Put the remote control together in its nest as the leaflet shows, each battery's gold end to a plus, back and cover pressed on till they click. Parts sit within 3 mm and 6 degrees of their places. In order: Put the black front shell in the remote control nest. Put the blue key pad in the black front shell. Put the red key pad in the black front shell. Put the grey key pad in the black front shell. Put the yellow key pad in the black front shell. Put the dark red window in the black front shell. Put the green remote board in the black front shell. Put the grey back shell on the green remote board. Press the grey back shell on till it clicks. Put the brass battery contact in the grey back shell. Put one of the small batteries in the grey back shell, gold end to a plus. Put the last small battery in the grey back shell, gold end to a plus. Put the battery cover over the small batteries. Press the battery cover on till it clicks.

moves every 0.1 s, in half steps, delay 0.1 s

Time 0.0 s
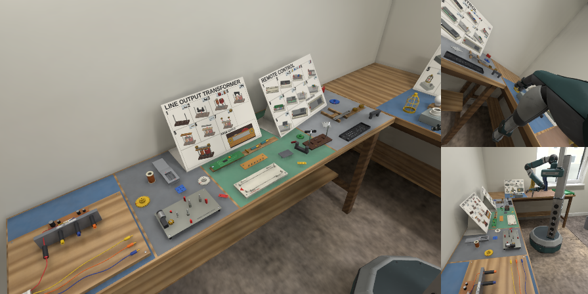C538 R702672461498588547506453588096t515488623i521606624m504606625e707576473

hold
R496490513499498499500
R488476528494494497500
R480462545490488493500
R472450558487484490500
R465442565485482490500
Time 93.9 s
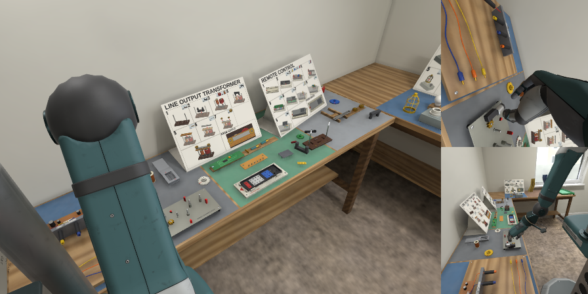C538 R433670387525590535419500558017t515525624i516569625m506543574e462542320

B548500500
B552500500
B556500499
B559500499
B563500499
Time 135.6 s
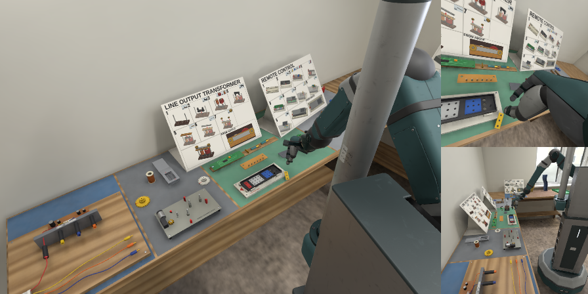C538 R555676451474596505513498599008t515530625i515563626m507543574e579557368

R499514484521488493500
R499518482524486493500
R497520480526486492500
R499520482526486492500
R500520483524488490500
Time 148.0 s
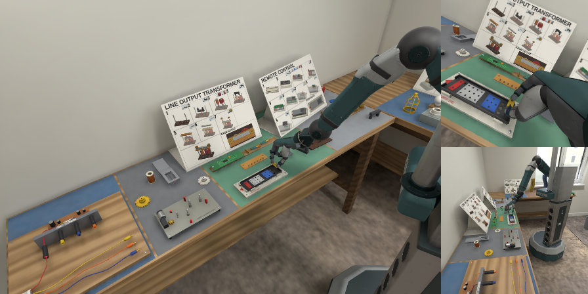C538 R543685455471594483446499584008t515531624i515565625m506543567e616563415

R490516493
R496510496
hold
hold
R500500500
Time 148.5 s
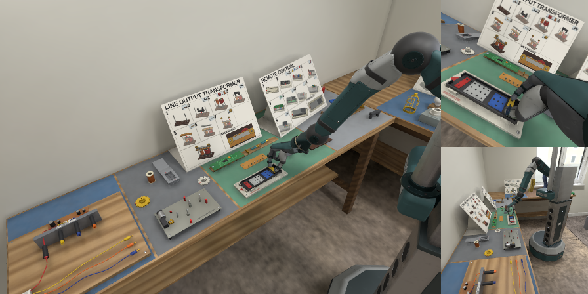C538 R541688453472594482445499584008t515531624i515565625m506543567e614565415

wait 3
R499502499
R499506499
R499506499
R499504499
R499502499
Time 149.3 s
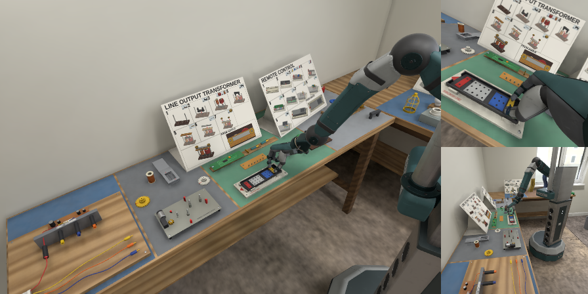C538 R541689453472594482445499584008t515531624i515565625m506543567e614566415

R500504500
hold
R500502500
hold
hold
hold
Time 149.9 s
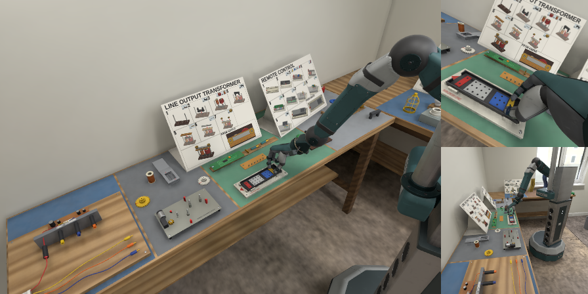C538 R541690453472594482445499584008t515531624i515565625m506543567e613567415

Rt500501499i500498499m500500501
Rt500499500i500500499m500500502
Rt500496500i500502500
Rt500495501m500500502
Rt500495501m500500502
Rt500494501i500502501m500500502
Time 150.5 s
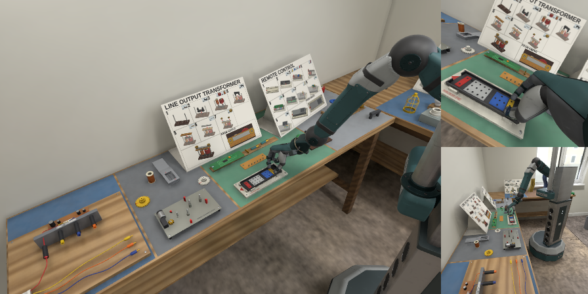C538 R541689453472594482445499584010t515530624i515566625m506543570e613567415

Rt500494501m500500502
Rt500493501m500500502
R501496499m500500502
R501486499t499492501i499503500m500500502
R501474499m500501502
R500464500t499494501i499500500
R500468500t500501500i500499500
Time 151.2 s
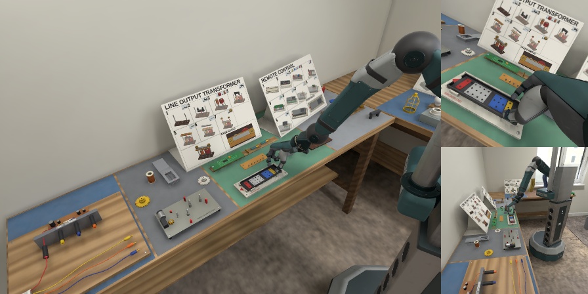C538 R541686453472594482445499584018t515523625i515569625m506543574e615564414

R500482500t500504500
hold
hold
R500500500
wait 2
R500476500
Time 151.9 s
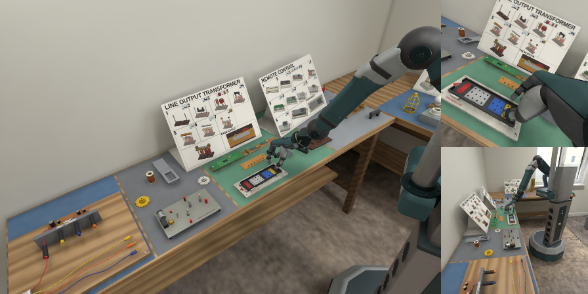C538 R541683453472594482445499584015t515526625i515568626m506544574e616562413

R500448500
R501424504499500499500
R501416510499500493500
R500430531497496483500
R497452551495492472500
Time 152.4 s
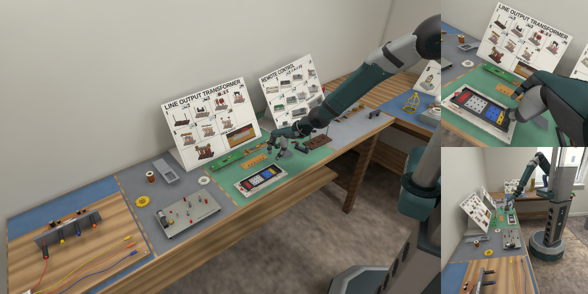C538 R541669454473595482445500584015t515526625i515568626m506544574e622554410

R498476558495490469500
R499490554495490472500
R502496534497494483500
R503500514499498493500
hold
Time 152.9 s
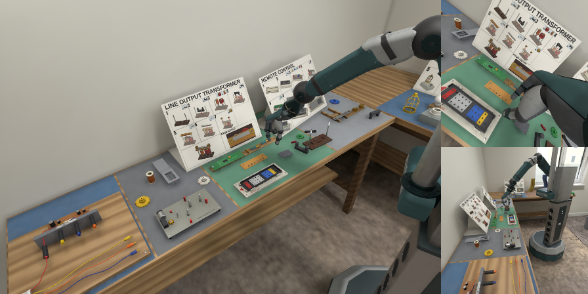C538 R541662466496597476441517579015t515526625i515568626m506544574e622556415

hold
hold
Rt500496500i500505501
Rt500485502i499518502
Rt500472501i500526501
Rt501471499i501530497
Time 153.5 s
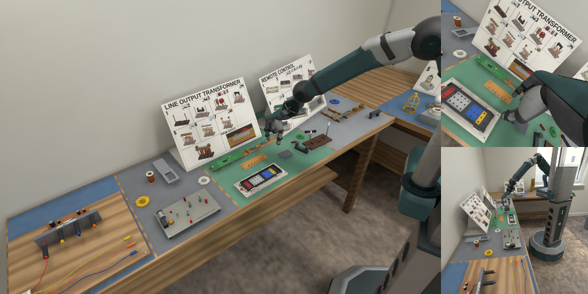C538 R542663466497597476441517579031t515516627i514580628m506544574e622557415

Rt501477496i501520496
hold
hold
hold
Rt500499500 B501500499
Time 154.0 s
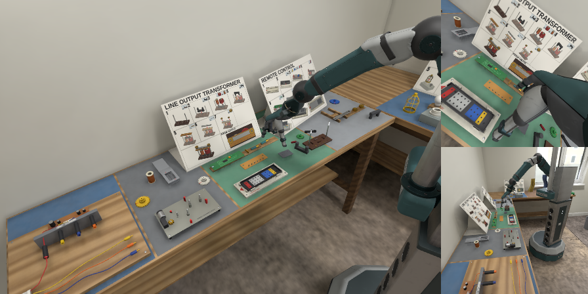C538 R542663466497597476441517579072t516488623i515605624m506544574e622557415

B509500492
B524500479
R504500504 B540499466
R507500507 B550498457
R503498503 B551498456
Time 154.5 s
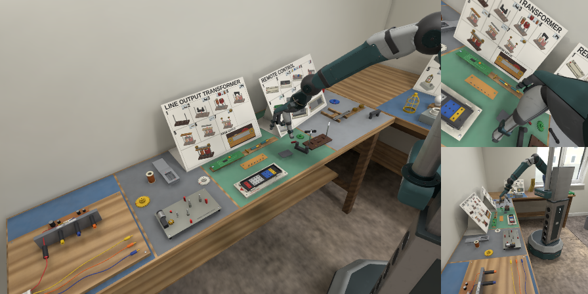C538 R555663484495597477446517583072t516487623i515606624m506544574e629557424

B544498463
B531499475
B514500489
R497500494
hold
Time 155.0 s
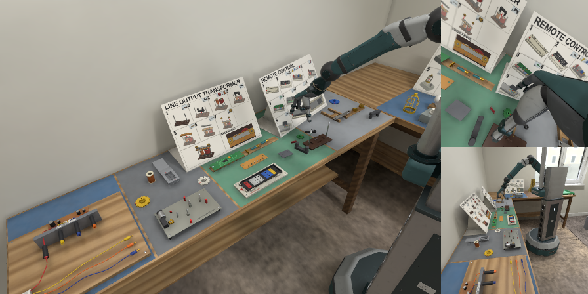C538 R577663507493597477455517588072t516487623i515606624m506544574e648557443

hold
hold
hold
hold
hold
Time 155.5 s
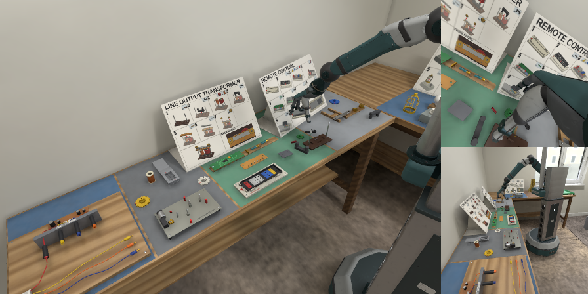C538 R576663506493597477454517587072t516487623i515606624m506544574e647557443

R501504501t500503501i500499500
R504526499t500514502i500489502
R507554499i500488501
R504576499t500511500i500485496
R500584497t500507495i500488490
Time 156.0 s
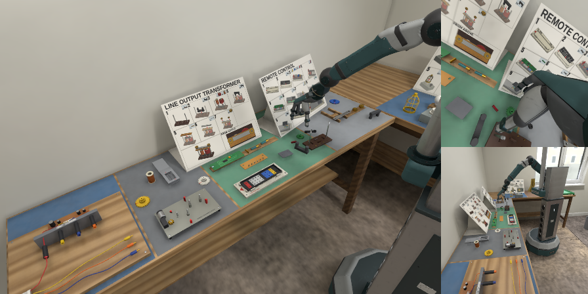C538 R577672506493597477455517587051t516502625i515591624m506544574e645561446

R496582496t499509489i500487483
R497574497t500511483i501490487
R497562497t500510486i501490493
R497550497500500500500t501512492i501490499
R499528499t501510497i501488500
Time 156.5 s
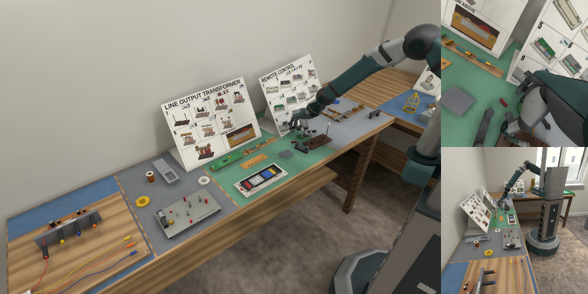C538 R576689506493597477454518587027t516516608i516573608m506544574e641570449

Rt501511499i501489500
Rt501508500i501495500
Ri501496500
R500500500t500506500
Rt499496499i500497499m500500499
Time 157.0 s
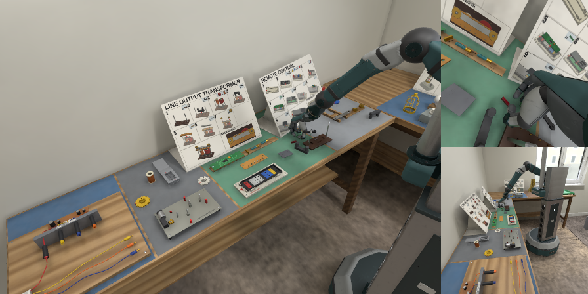C538 R576691506493597477454518587008t517530607i518561608m506544574e640573450

Rt500498499i500496499m500500497
Rt501502500i499500500m500499500
Rt501503500i500501500m500500501
Rt500504500
R500502500t500500499i500499499
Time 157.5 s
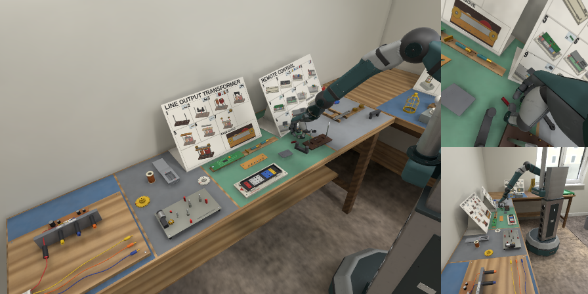C538 R576691506493597477454518587005t518532606i518560608m506543574e640573450

R497512500i500499500
R496522499t500502499i500497499m500500498
R497526500m500500497
R499524501m500500497
R500520503t500500501i500502501m500500502
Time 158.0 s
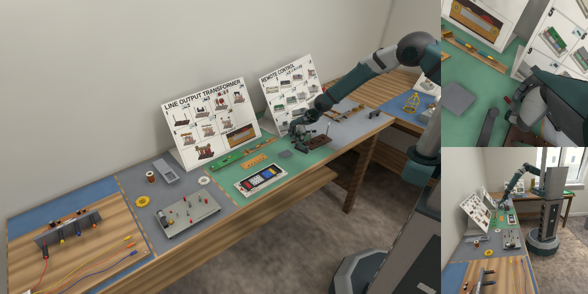C538 R576696506493597477454518587002t518534605i519557607m506544571e639576451

R501518501m500500502
Rm500500502
Rm500500501
hold
Ri499501500
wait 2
Rt500505500i500496501
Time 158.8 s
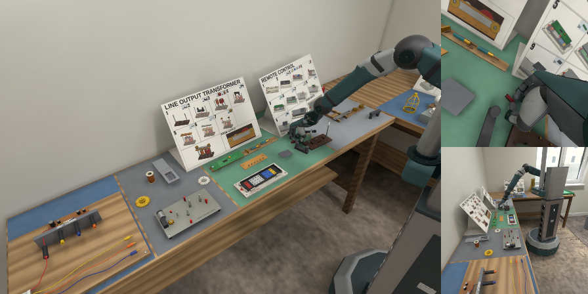C538 R576699506493597477454517587003t518534606i518559607m506543574e638578452

hold
Ri501495500
Rt500499500i501494499
R499502499t500499499i500498498
Rt500501498i500497498m500500497
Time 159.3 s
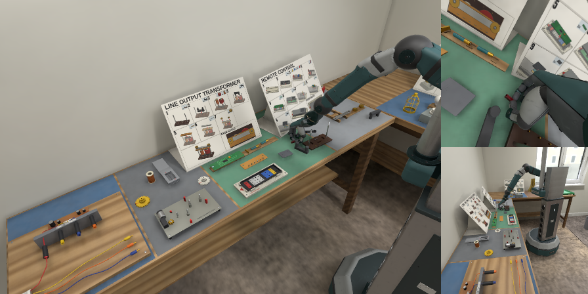C538 R576699506493597477454517587000t518537607i519555609m506543574e638578452

Ri500499498
Rt501504499i501498499m500500497
Rm500500497
R500496500m500500497
R500486500i500497499m500500497
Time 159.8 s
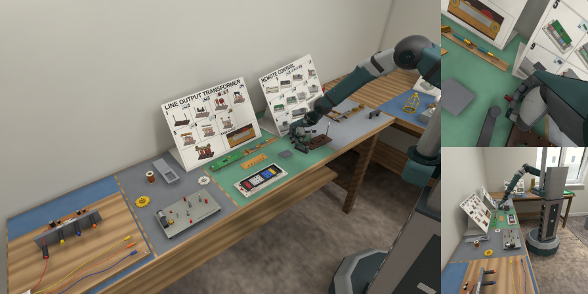C538 R576699506493597477454518587000t518537606i519555608m507544569e638578452

R500474500m500500497
R500462500
R500454500m500501498
R500448500
R500458500
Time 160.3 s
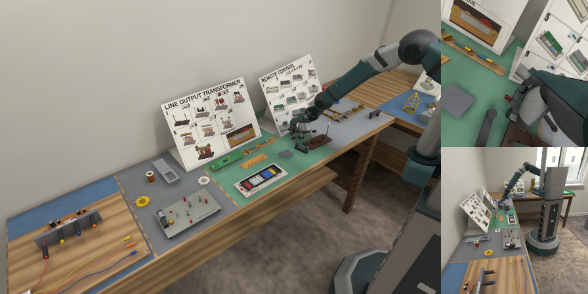C538 R575692506493597477454517587000t518537606i519555608m507544566e639573450

R501478499
hold
hold
R499480499
R501460496
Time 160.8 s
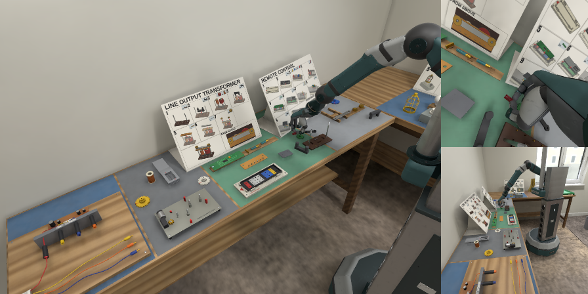C538 R576686506493597477454518587000t518537606i519555608m507545565e641569449

R512444483503498503500
R522440468503498503500
R529436455504498504500
R533436451504496504500
R535442452504496504500
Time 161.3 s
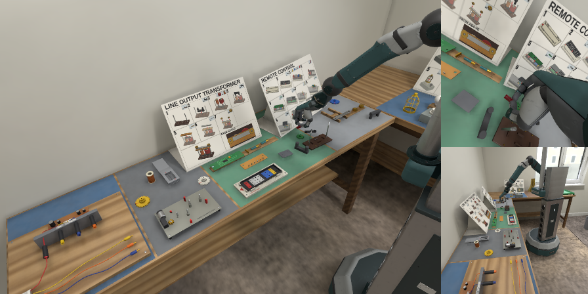C538 R579673500491597479453514587000t518537606i519555608m507545565e646557443

R530450457504498504500
R519470473
R506488489
hold
hold
